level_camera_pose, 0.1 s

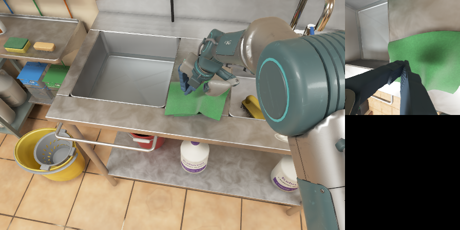R 18 685 530, -33 92 21, 81 39 -44, 0. Camera 1623, -4 85 53, 100 4 0
R505671383467592521581539456000

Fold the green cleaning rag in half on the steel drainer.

R504675383465592515584538462000
